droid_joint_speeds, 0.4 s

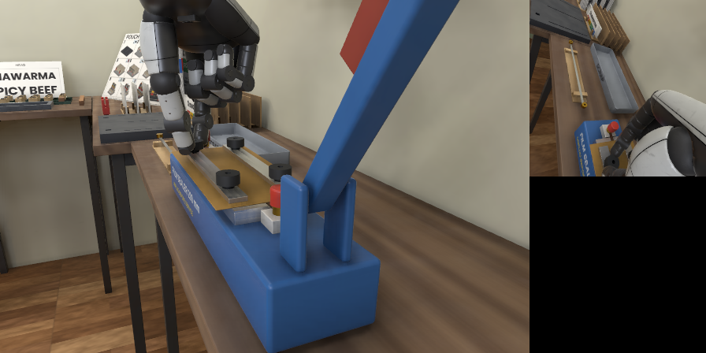R joints 20 -8 104 11 84 -101, 518 -25 103, 1 -1 -100, 67 74 0, 6, tips 22 47 176, 22 85 178, 9 64 89, -14 61 79, -31 59 72. Torso joints 203. Base. Camera 411 -507 205, 37 88 -31, 92 -39 0

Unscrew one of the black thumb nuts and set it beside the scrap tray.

[-0.03, 0.45, -0.49, -0.43, 0.98, -1.35, 1.00, 0.000, 0.000, 0.000, 0.000, 0.000, 0.000, 0.000, 0.000, 0.000, 0.000, 0.000, 0.000, 0.000, 0.000, 0.000, 0.000, 0.000, 0.000, 0.000]
